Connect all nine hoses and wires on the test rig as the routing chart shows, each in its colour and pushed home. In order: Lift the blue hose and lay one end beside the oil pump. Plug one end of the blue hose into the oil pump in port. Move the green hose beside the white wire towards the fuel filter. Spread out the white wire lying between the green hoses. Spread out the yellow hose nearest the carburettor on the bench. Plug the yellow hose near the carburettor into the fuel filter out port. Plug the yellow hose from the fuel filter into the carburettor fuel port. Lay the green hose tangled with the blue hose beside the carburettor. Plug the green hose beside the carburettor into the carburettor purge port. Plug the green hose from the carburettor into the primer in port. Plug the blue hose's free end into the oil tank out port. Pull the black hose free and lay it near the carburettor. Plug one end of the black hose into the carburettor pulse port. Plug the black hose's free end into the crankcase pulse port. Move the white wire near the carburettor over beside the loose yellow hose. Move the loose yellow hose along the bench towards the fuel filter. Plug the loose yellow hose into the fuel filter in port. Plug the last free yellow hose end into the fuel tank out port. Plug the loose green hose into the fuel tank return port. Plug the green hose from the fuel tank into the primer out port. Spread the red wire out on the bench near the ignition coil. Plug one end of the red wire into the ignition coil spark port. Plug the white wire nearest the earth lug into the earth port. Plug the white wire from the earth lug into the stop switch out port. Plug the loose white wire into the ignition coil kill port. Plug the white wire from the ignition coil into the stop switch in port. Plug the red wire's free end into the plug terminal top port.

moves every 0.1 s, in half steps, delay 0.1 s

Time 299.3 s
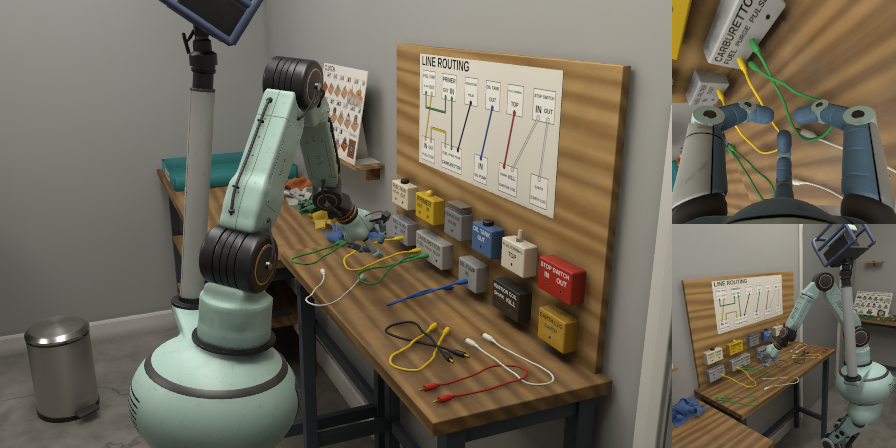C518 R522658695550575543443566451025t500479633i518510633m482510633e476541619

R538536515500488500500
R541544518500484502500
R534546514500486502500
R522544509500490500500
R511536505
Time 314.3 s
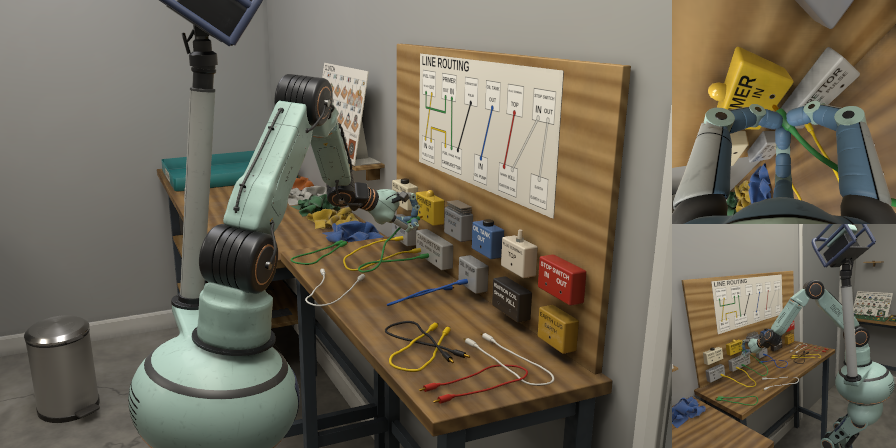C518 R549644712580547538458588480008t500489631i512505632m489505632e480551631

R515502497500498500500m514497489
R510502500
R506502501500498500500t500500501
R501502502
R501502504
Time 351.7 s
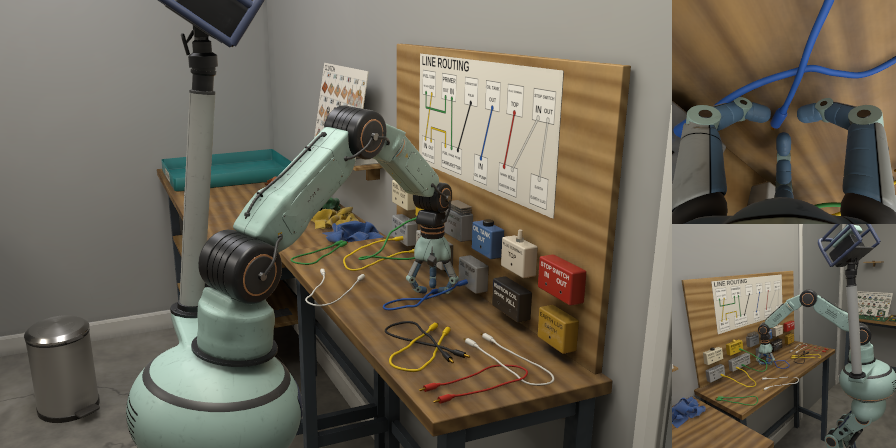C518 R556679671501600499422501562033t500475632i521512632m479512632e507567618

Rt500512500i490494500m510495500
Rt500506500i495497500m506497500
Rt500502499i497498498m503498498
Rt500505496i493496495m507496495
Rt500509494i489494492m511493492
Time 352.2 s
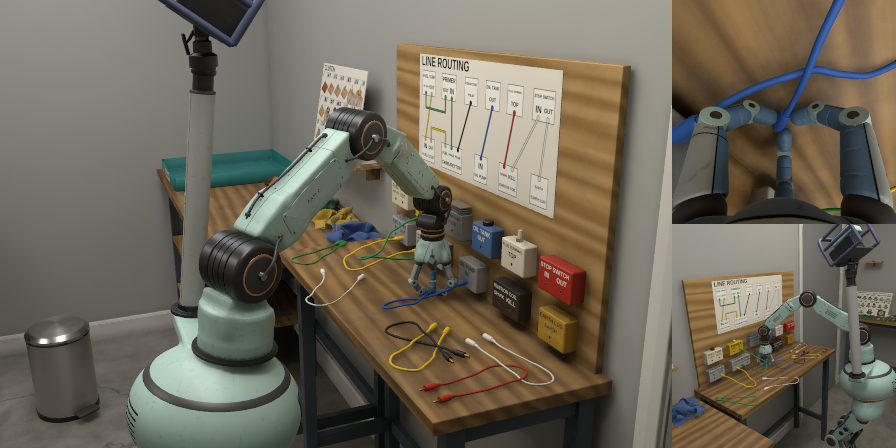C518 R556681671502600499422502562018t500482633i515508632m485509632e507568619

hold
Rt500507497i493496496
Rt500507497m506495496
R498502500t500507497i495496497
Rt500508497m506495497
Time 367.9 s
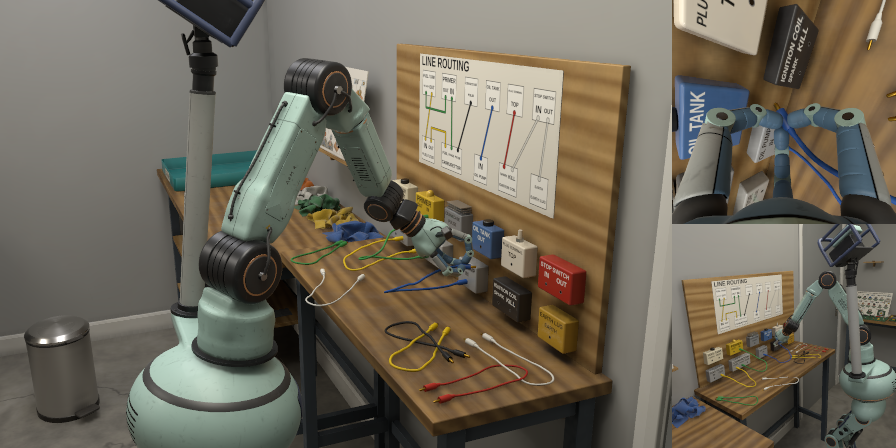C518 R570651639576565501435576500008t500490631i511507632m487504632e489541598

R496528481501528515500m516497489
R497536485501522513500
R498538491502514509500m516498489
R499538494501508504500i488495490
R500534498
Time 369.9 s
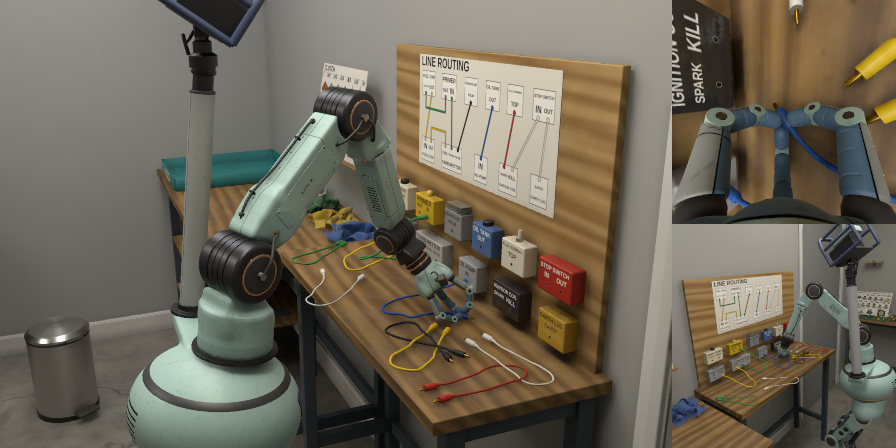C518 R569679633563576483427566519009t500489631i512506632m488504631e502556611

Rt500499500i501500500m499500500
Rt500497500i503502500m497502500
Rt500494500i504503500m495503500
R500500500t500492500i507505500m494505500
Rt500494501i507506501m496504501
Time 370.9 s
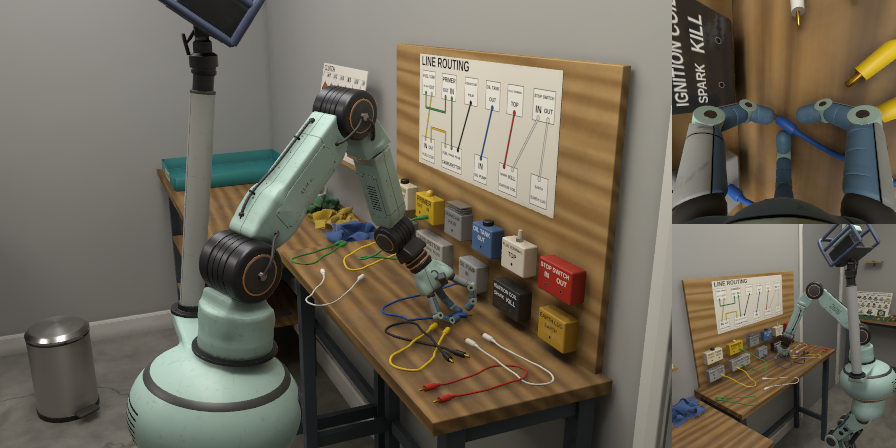C518 R569678633563576483427565520027t500480632i520512632m482510632e502555610

R479466511i497498500
R469466519i497497499m500499500
R460470523i497497499
R457472525
R460474523i499499500
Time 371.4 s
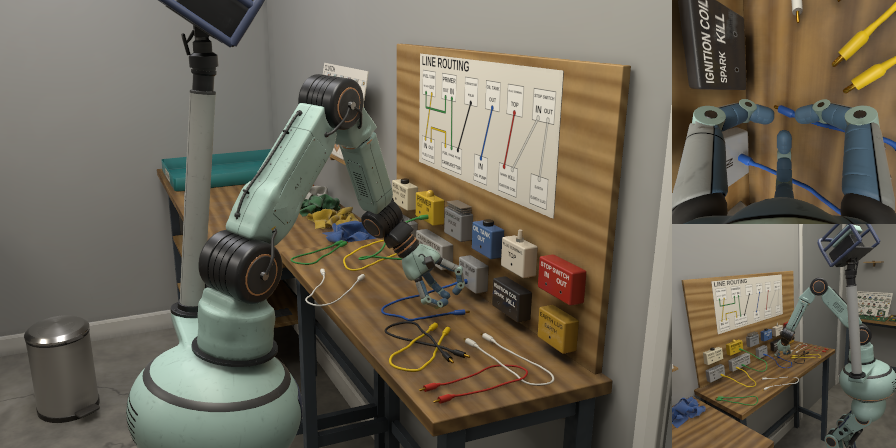C518 R561669637564575483427566519026t500479633i518511633m482511632e495549609

R467478519
R476484515
R487492509
hold
hold
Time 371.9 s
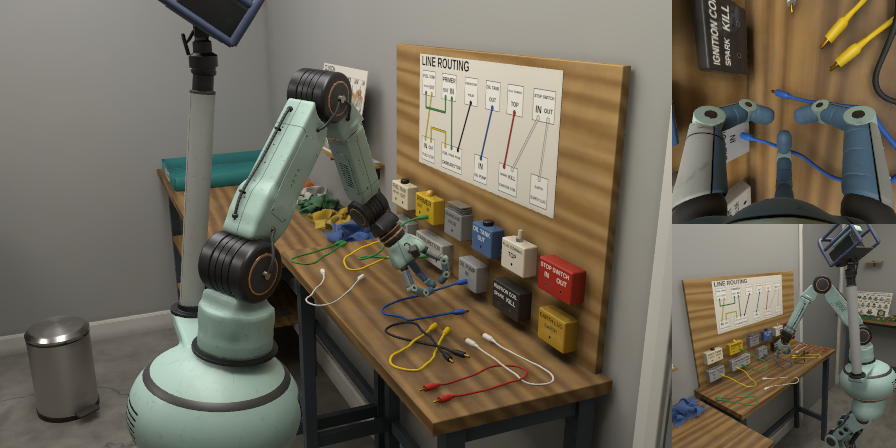C518 R554665641563575483427566519025t500479633i518510633m482511632e489546609

hold
hold
R498500500500490502500
R496500499500478502500
R496498499500466500500
R496498501502460500500
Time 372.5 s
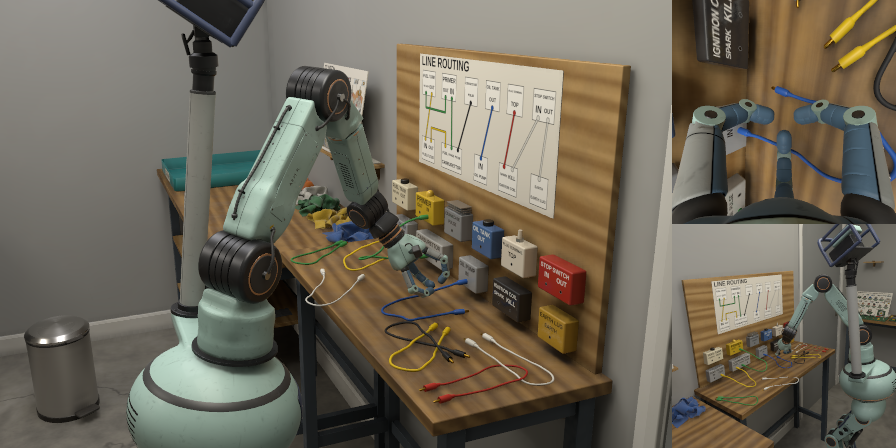C518 R554665641564576490425565511025t500479633i518510633m482510632e489545607

R493502503502464500500
R494502501500474498500
hold
R500500502500496500500
hold
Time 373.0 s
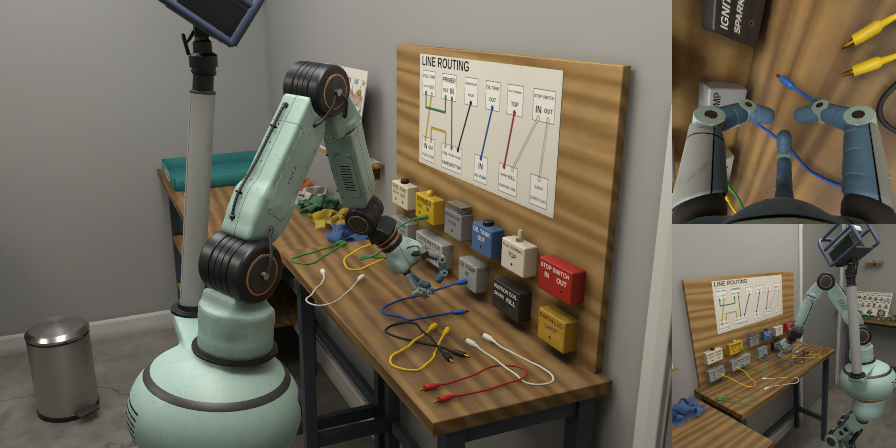C518 R553665642565575505425566494025t500479633i518510633m482510632e488542602

hold
hold
R515506497500498500500
R532516493500496500500
R551528492500494500500
R563536492500492500500
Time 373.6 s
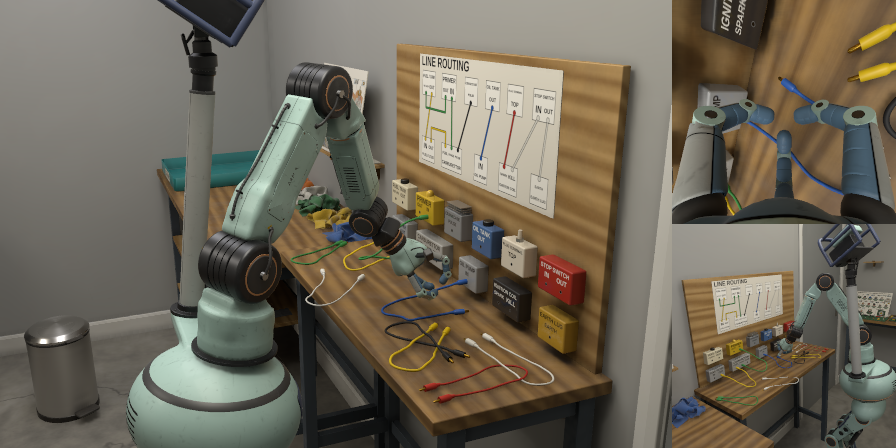C518 R555666642565576506425566492025t500479633i518510633m482510632e490543602

R556538491500492500500
R541540491500494498500
R522534495500496498500
R507528497
R500516498
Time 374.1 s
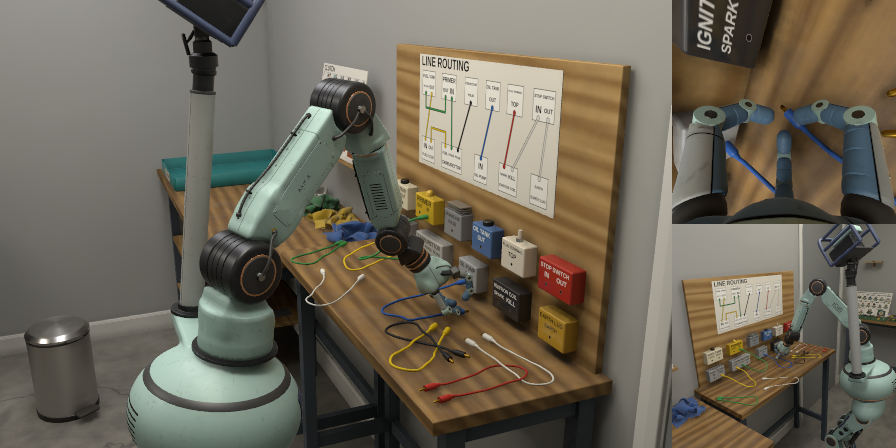C518 R569677640565575510426566488025t500479633i518510633m482510632e501551605

R500504500502500500500
hold
hold
hold
R496504499
R495506497498502500500
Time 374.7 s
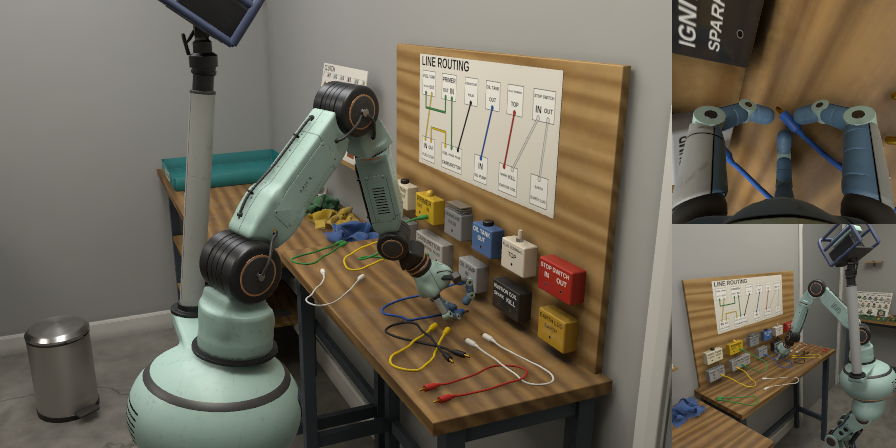C518 R569678639565576511425566488025t500479633i518510633m482510632e502553605

R495506497
R494508499500502500500
hold
Ri500503501m501503501
Ri500504501m501504501
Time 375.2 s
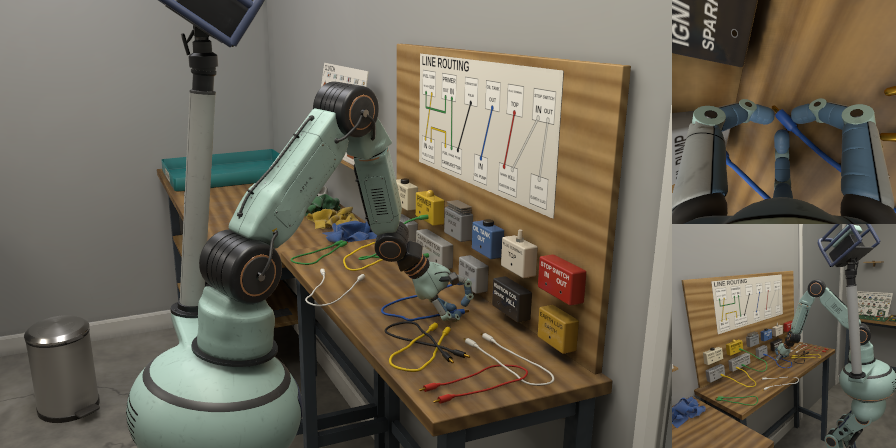C518 R568679639565575510425566489023t500480633i518507632m482507632e502553606

Ri500505501m501505501
hold
Ri500506501m501506501
hold
Ri501506501m501506501
Ri501506502
Ri501506502m500506501
Ri501506502m500506501
Ri501507502m500506501
Rm500506501
hold
Rt500505500i496501501m504501501
Ri496499500m504499500
Rt500505500i495498500m504498500
Rt500504500i495498500m505498500
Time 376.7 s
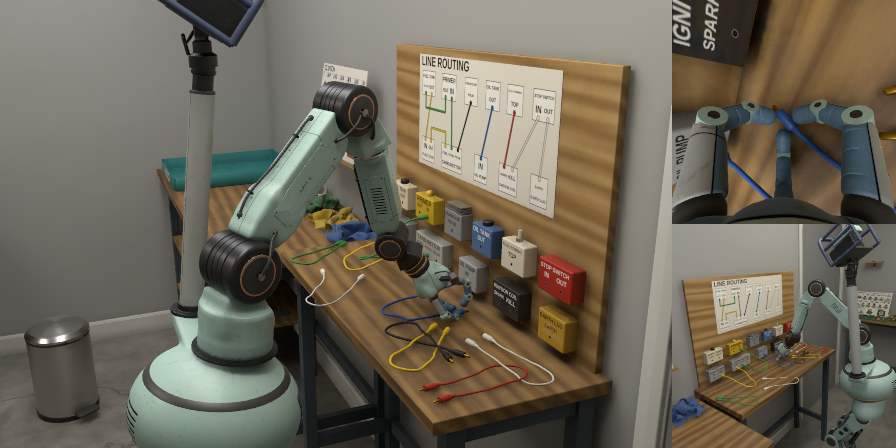C518 R568679639565576510425566489022t500482633i517509633m483509633e502553606

Rt500504500i495499500m505499500
Rt500504500i495499500m505499500
Rt500501499i496500498m503500498
Rt500503497i493498495m507498495
Rt500505495i489495491m511496492
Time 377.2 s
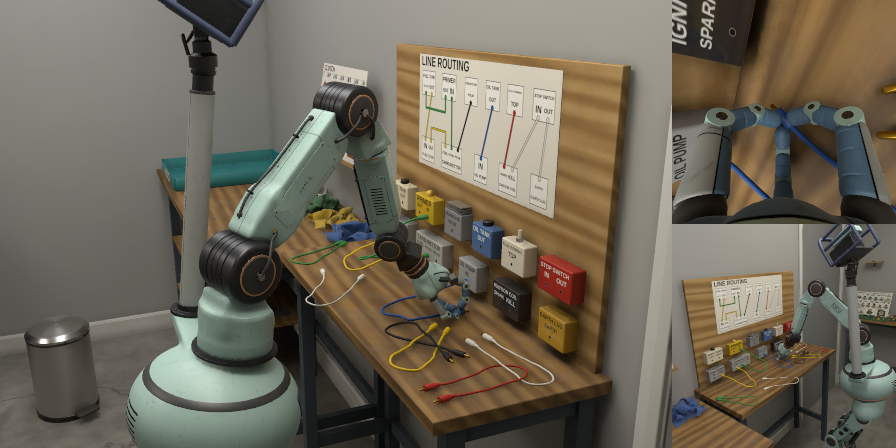C518 R567679639565576510425565489009t500489632i512505633m488505633e502553606

Rt500506496i488495492m512495492
R502502500500500498500t500504498i488496492m512496492
R500502500500500492500i487496491
R500502500502500484500t500501500m512496491
R500500502503500480500
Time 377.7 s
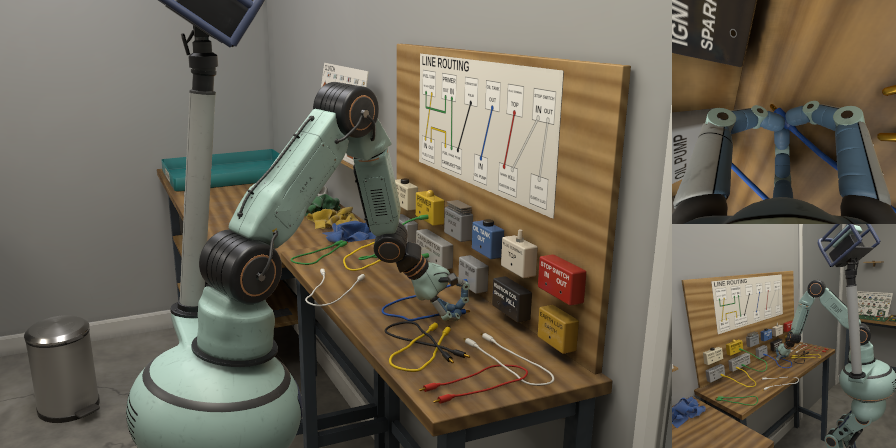C518 R568679639567574510427567489007t500492629i512504633m488504632e502553607

R500500502503500478500
R500498502504500476500m513497491
R498496501503500478500i487497490
R498492500501500486500t500501500
R498486500
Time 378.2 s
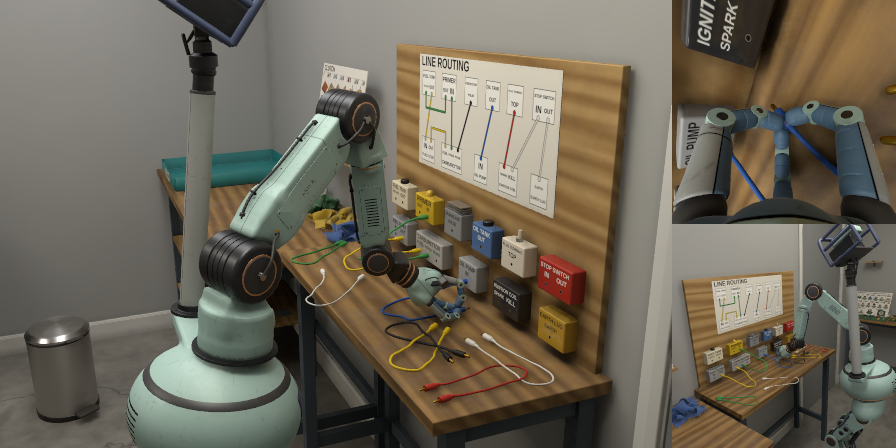C518 R567678639579560512441580491007t500491629i512504632m488504632e503557611

R500480500500500502500t500501501
R500476500499500506500i486497490
R500476498498500508500
R500478500500500508500
R502484500501500506500m514497490
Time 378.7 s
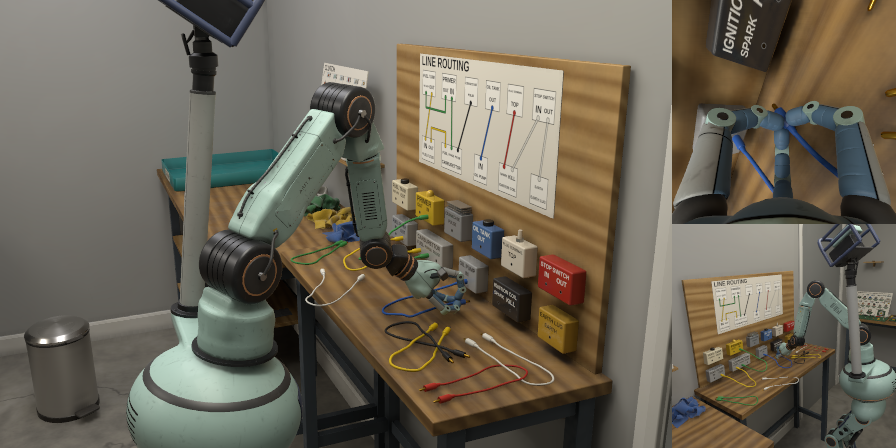C518 R567673639579561511440579491007t500491629i512504633m487504632e500553608

R500490500
hold
Rm514498490
hold
Rt500500501i486497489
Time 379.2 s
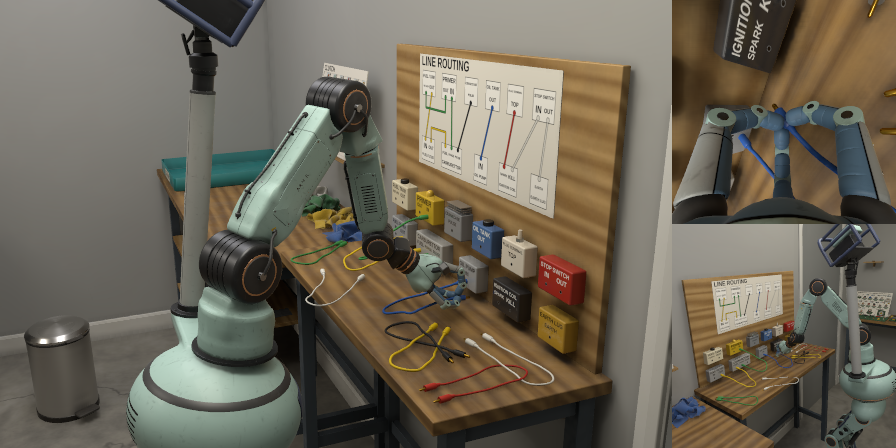C518 R567670639577563512438578491007t500491630i512504633m487504632e499550606

R502498500
R501486502500496498500i486498489
R503472505500492498500i485498489m515498490
R506452510501488496500
R507434512502482492500m514498490
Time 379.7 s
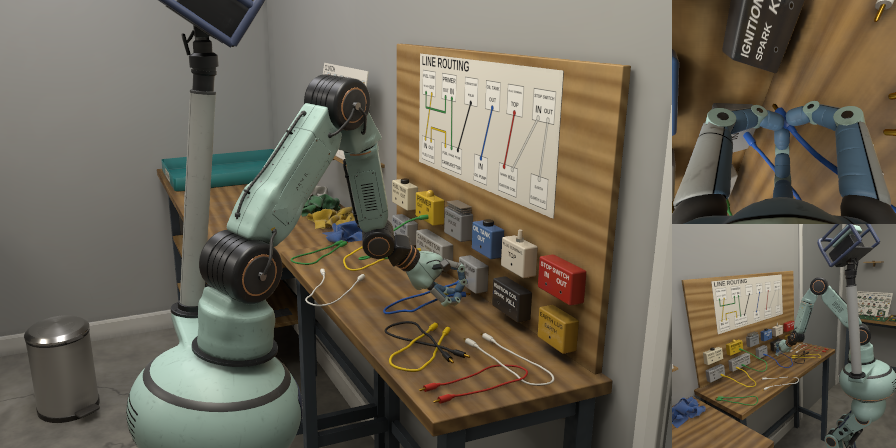C518 R568667640577562514439578489007t500491630i512504632m488505632e497549604

R505420515502480490500
R502414519503480488500
R500428518502486490500t500500501
R503446515501492496500
R513470513500496498500
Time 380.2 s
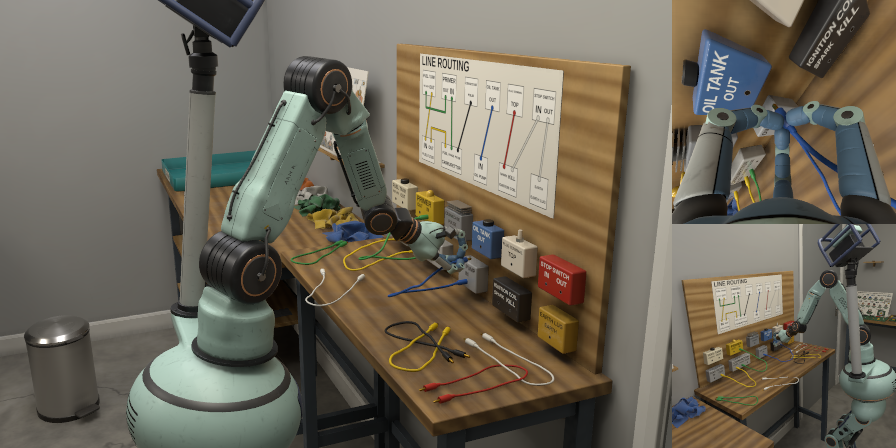C518 R569647644579555527448583481008t500491630i512505632m488505632e488539594

R520490511m515498489
R515500506
hold
R500500500
hold
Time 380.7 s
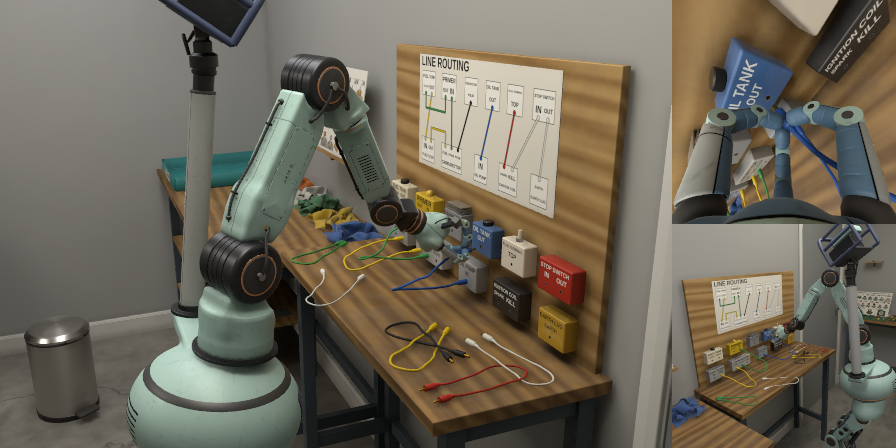C518 R572644647579554529449584481008t500491631i512505632m488505632e487538593

hold
hold
hold
R505500503502504499500
R511500505503506497500
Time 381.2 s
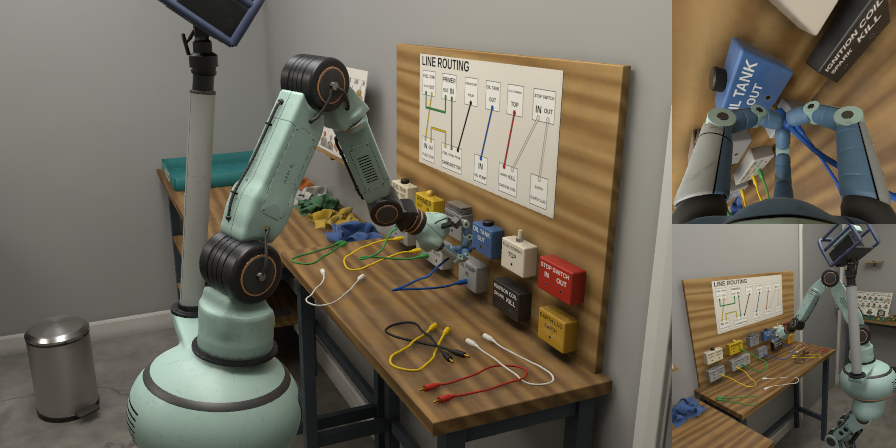C518 R572644647579554529449584481008t500491631i512505632m488505632e488538593

R513500505501508496500
R514498503501508496500t500500501
R509500504
hold
R503502505i485499489
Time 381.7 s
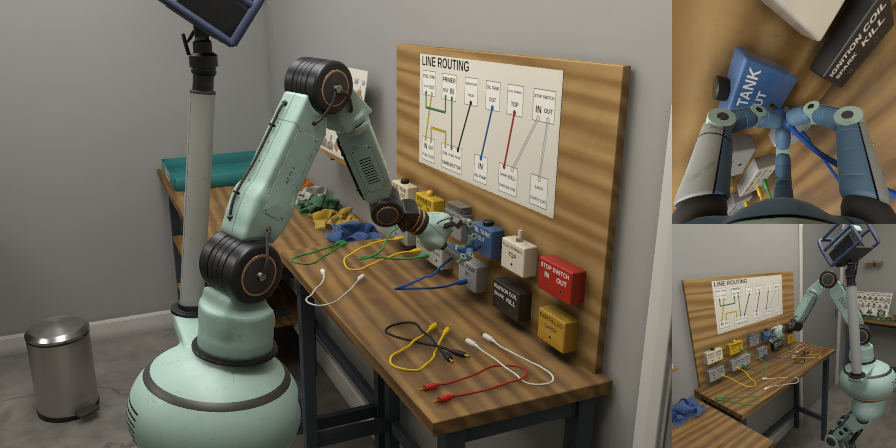C518 R575643648582552525451586485008t500490632i512505632m488505632e489540595

R503504505m514497490
R503504505
hold
R504498501501500496500t500501500
R504496501501498494500m514496489
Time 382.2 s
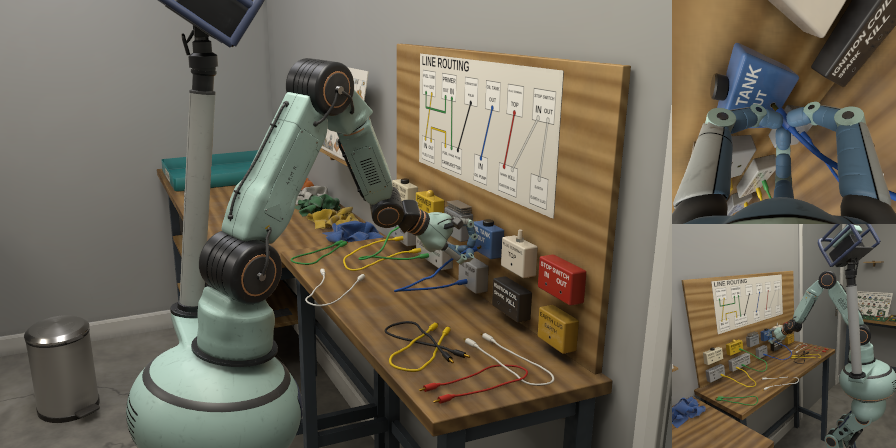C518 R575644649582552525451586485009t500490632i512506632m488506632e490541596

R504494501503498495500
R504492499503500495500t500501499
R504494499501500496500i486498491
R504496501t500504495i489495492m512495492
R504498501500500498500t500504496i489495493
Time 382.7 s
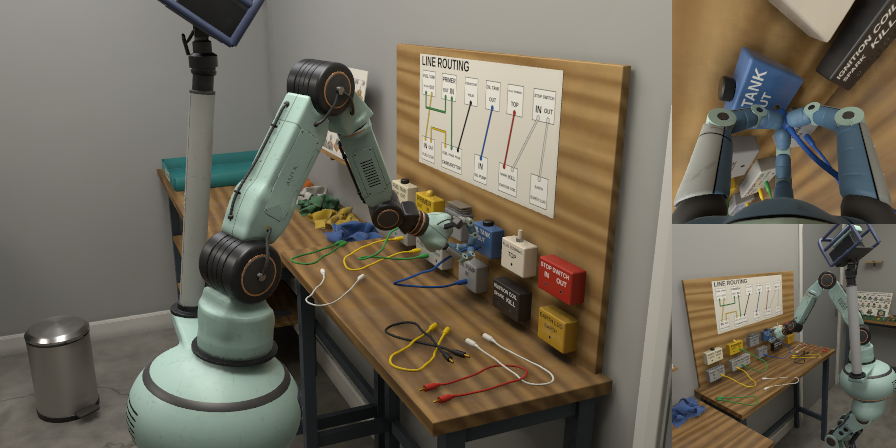C518 R576643649584548527455588486008t500491631i512506631m487506632e490541596

hold
Rt500502499
Ri488495492
hold
hold
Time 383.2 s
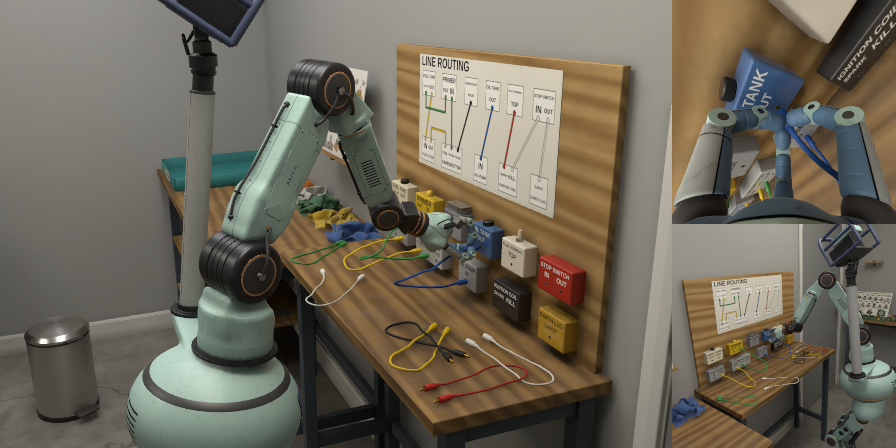C518 R576643649584547527455588486007t500492629i512505632m488506632e490541596

R504498501500500498500t500506496i482492486m518491486
R504498501501498496500t500511492i476489478m523488478
R504498501501498496500
R504498501501500494500i475489477m524488477
R504498501503500495500
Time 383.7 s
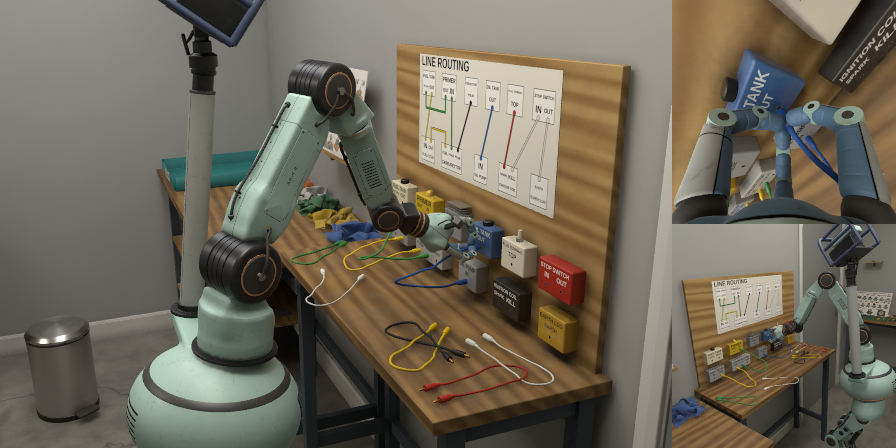C518 R576642649585545528457589486007t500492629i512505632m488506632e491541597

R505500503503498495500t500510493i475490477m524487476
R506498501501498494500
R508498502
R507500504
R509500506t500508495i474492476m523485475
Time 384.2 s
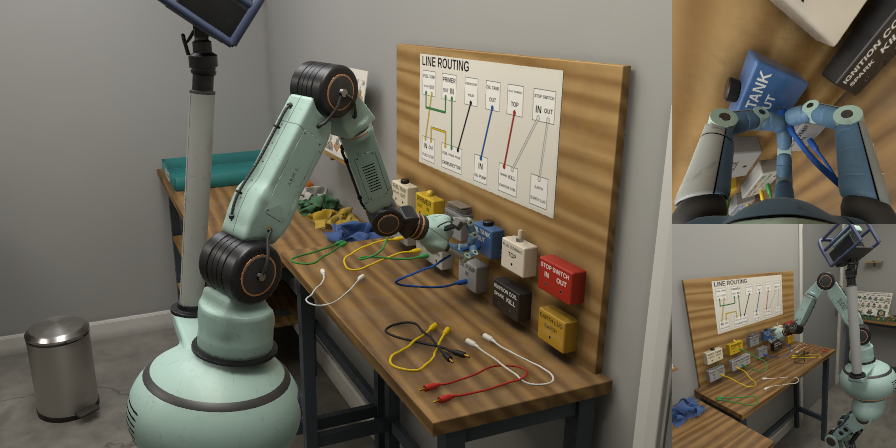C518 R577642649586541529461591487006t500494628i513503632m488507632e492542597

R511500505
R512500503
R514500501t500507496i473493476
R514498501
R511496505
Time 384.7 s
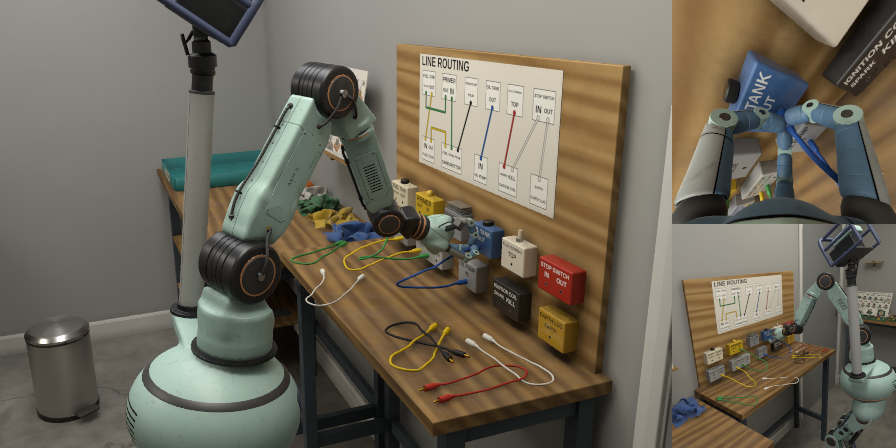C518 R578642649586541529461591487006t500494627i513502631m489508632e492542598

R511494507t500507497i472495476m523483474
R511496507
R511498507
hold
R511500505t500506498i471496475
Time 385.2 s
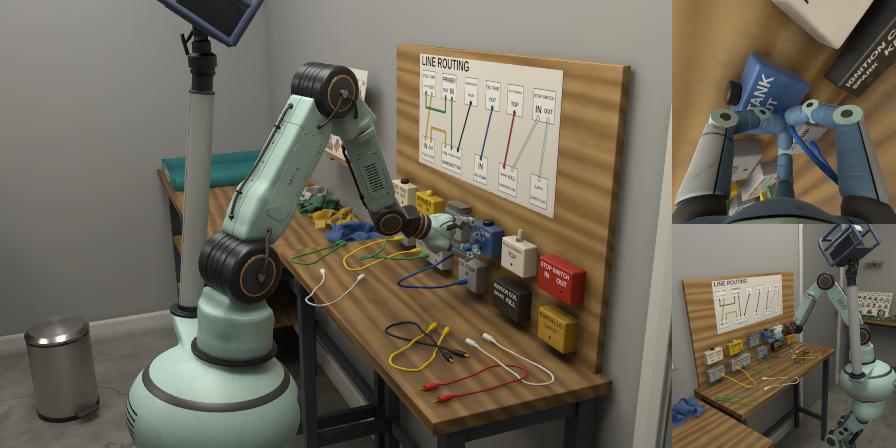C518 R578642649586541529461591487006t500494627i513503631m489508632e493543598

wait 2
R503500503
R496500501
R496500499t500505498i471497474m523482471
R496498499
hold
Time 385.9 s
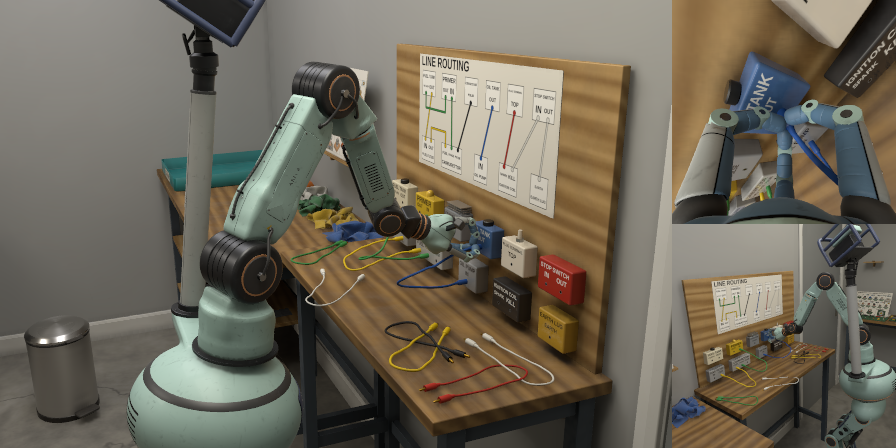C518 R578642649586541529461591487006t500494628i513502632m488508633e492542598

hold
Rt501505499m524482470
hold
Ri470498473m524481469
hold
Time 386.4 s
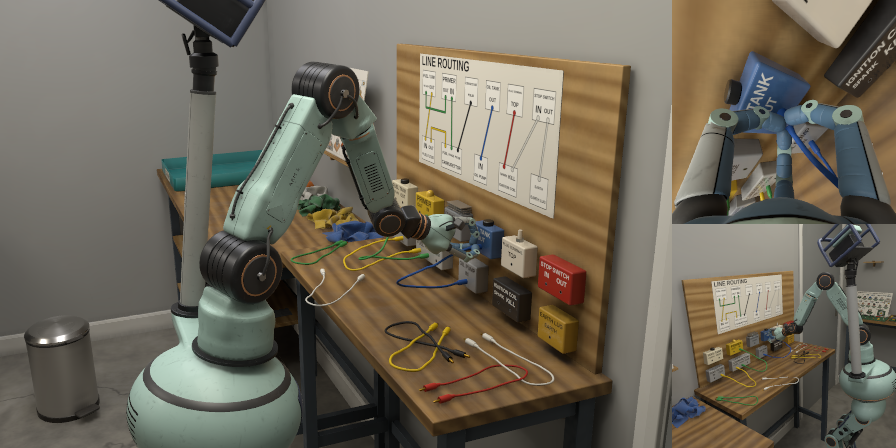C518 R578642649586541529461591487006t500494628i512502632m488507633e492542598

Rt501505499m523482470
hold
hold
hold
R500500502t500503499i482495485m516489485
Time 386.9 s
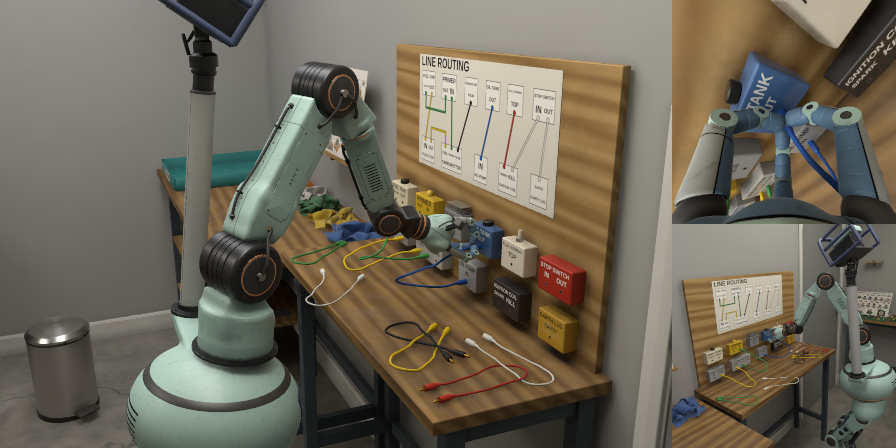C518 R578642649586541529461591487006t500493629i511504632m487506633e492542598

R500498502t500501500i498500499m502499499
R498486501t500498500i502501500m498501500
R494472499t500496500i504502500m496502500
R487460495500500502500t500489501i507504499m492505499
R478456491498500508500t500488502i507505500m494505500
R464454485494500515500t500490503i505505501
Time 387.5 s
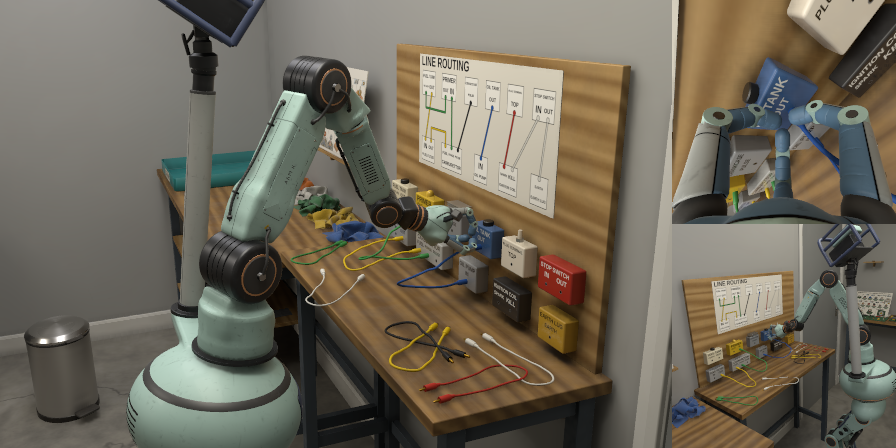C518 R576637649586541529461591487014t500488629i515506632m483508633e488539594

R453458483492500523500t500494502m499502500
R454466485493500521500
R465476490494500517500
R482488496
R496496499499500504500
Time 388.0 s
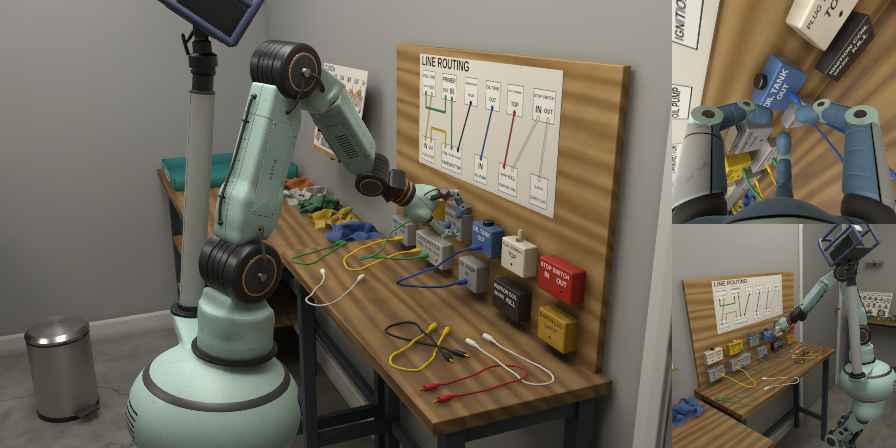C518 R565627645578557526446582482029t500478632i519511633m480512633e475531582

hold
hold
R500500492504506509500t500498501i502501500m499501500
R497500485508512518500
R497500477514518528500t500498500
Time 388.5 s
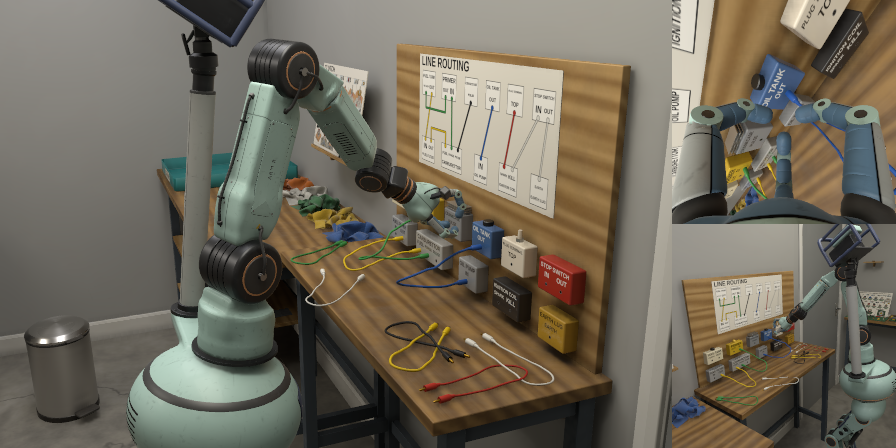C518 R565627643576560525441580485031t500477633i520511633m479512633e474530581

R497500469518524535500
R497500462522532536500
R498502458526540537500
R499504454528548538500
R499508451530554538500
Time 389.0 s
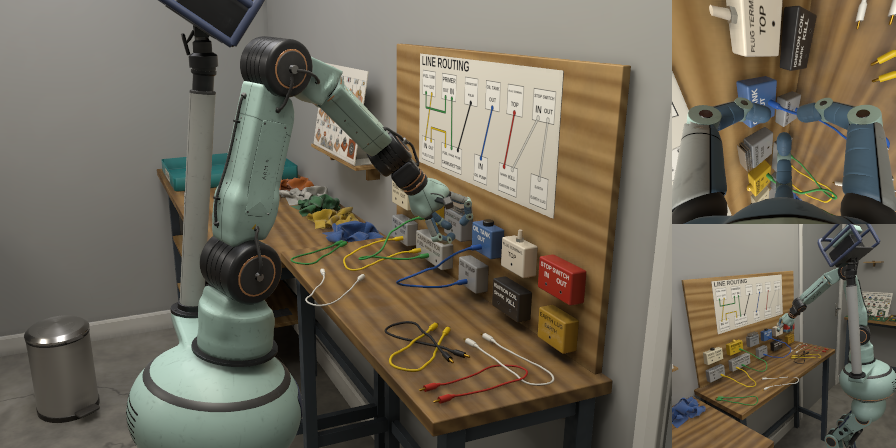C518 R564627633560577520420557520033t500476632i521512633m479512633e471529576

R500510449530558536500
R504510448531562534500
R507510446529564532500
R505510446526564531500
R505510446521566532500
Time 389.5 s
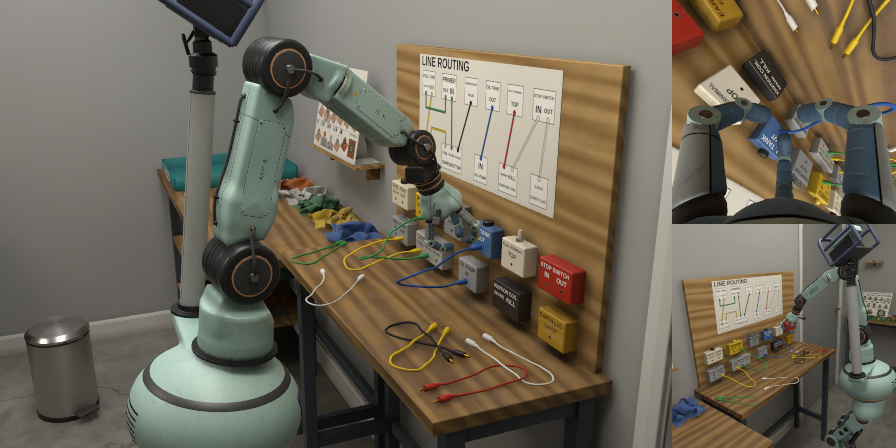C518 R564630621545588515432523569033t500476632i521512633m479512633e472529574

R502510447517568531500
R502508447516568528500
R500508447514568526500
R503512445512570526500
R505514446509570525500
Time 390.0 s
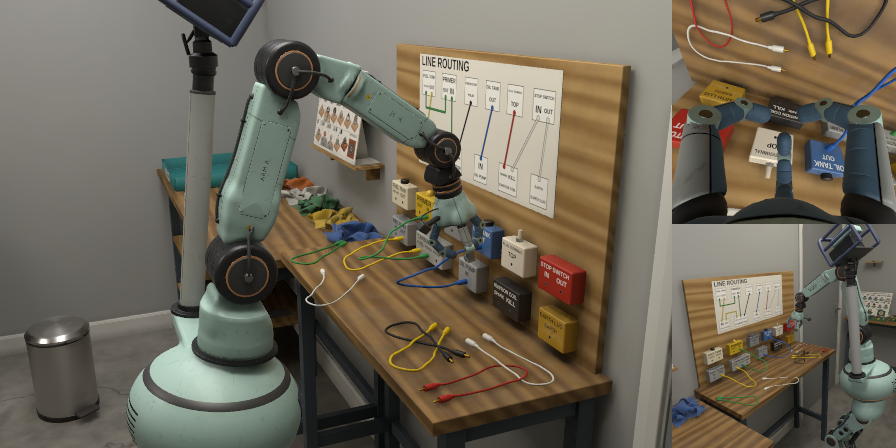C518 R564633604525596508493493599033t500476632i521512633m479512633e476530574

R502528447504570526500
R501554445502570525500
R500576449501564523500
R501588461498550518500
R502586476497534514500
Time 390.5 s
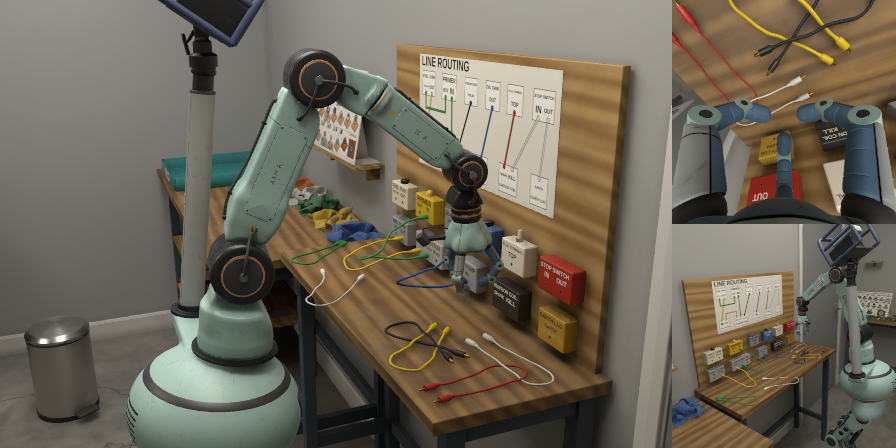C518 R564646590506600502555495584033t500476632i521512633m479512633e488534575

R501568486496520509500
R500544492497510503500
hold
R500504500500500500500
hold
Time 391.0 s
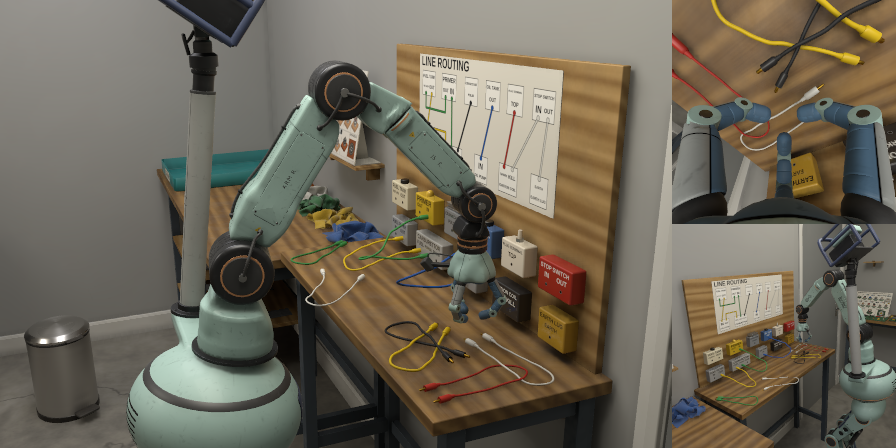C518 R564659587500600500566500575033t500476632i521512633m479512633e499540576

R500500500
hold
hold
R500512498
R501528496
R502546492500498500500
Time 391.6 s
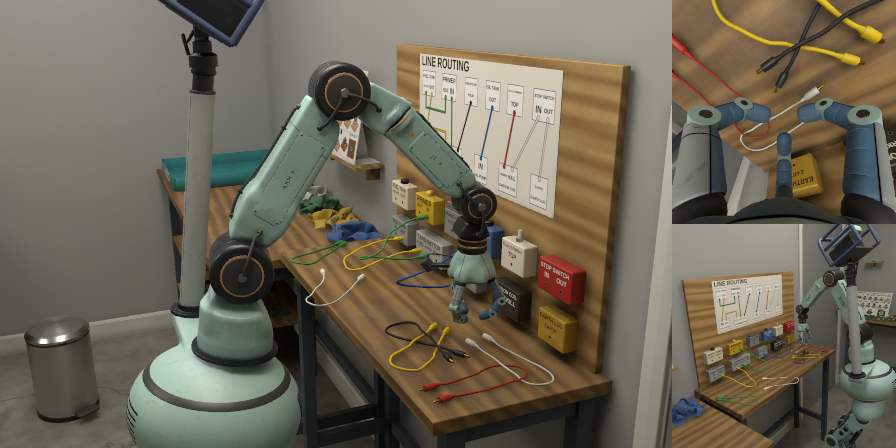C518 R564660587500600500566500576033t500476632i521512633m479513633e499540576

R501556488
R500560490500498500500
R500554492
R501544496
R500534500
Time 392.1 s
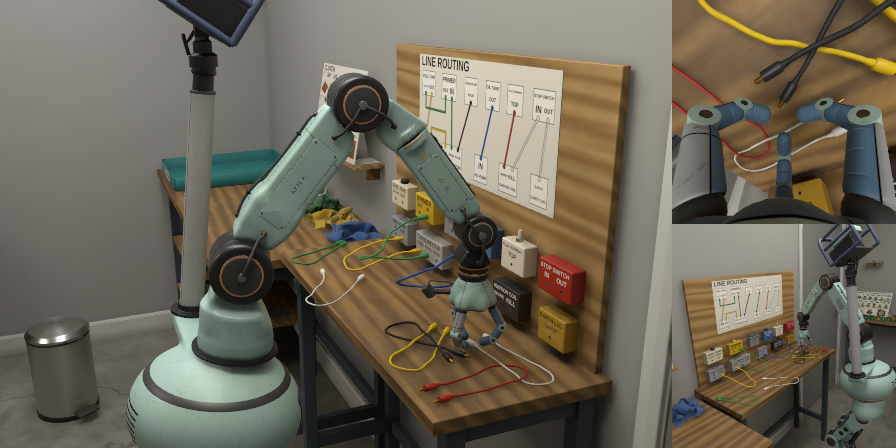C518 R564673584500600500564500576033t500476632i521512633m479512633e508546576

R500526502
R500520502
R495512505
R489504510
R487500511
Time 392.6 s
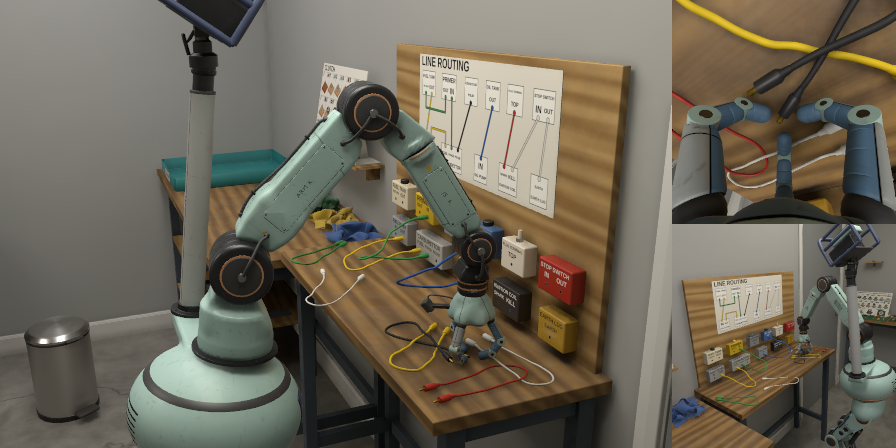C518 R564681584500600500564500576033t500476632i521512633m479512633e512550577

R485500511
R485500511
R487500511
R492500508
hold
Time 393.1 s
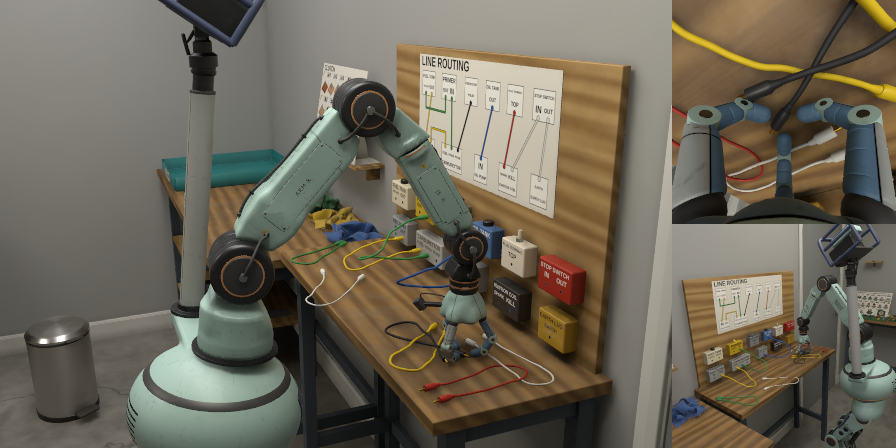C518 R560681587500600500564500577033t500476632i521512633m479512633e510548579

hold
Rt500506500i494497500m505497500
Rt500502500i498499499m502499499
Rt500504498i495497497m505497497
Rt500506496i491495494m509495494
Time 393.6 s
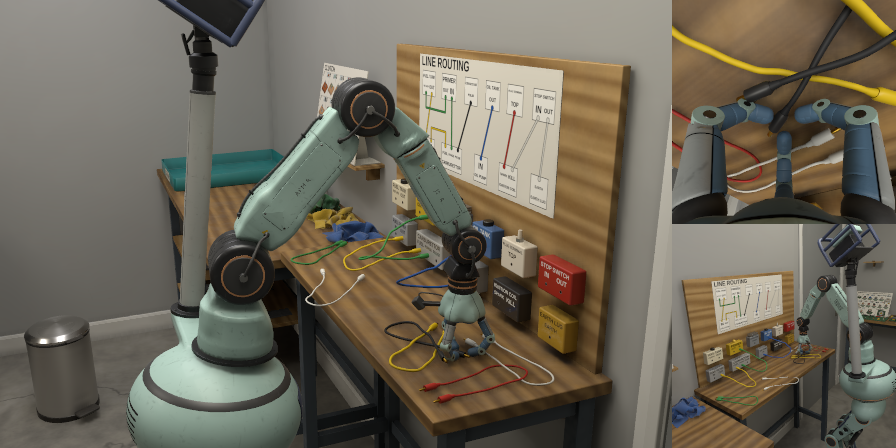C518 R560681588500600500564500577028t500478632i519511633m481511633e510548579

Rt500509495i489494493m511493493
Rt500507497m508495495
Rt500506498i494496497m505496497
Rm504496499
Rt500506498i496495498m504495498
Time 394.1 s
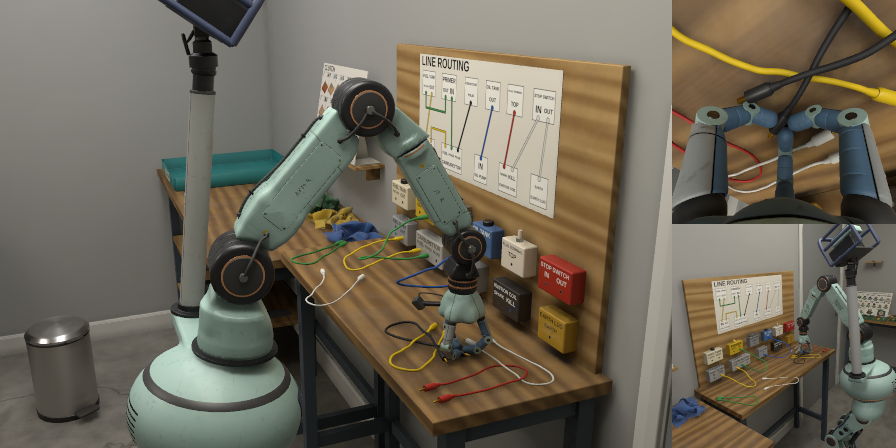C518 R560681588500600500564500577012t500484629i510508628m490508628e510548579

Rt500507498i495495498m505495498
Ri497495498m503496498
Rt500505499i499496499m501497499
hold
Rm501496498
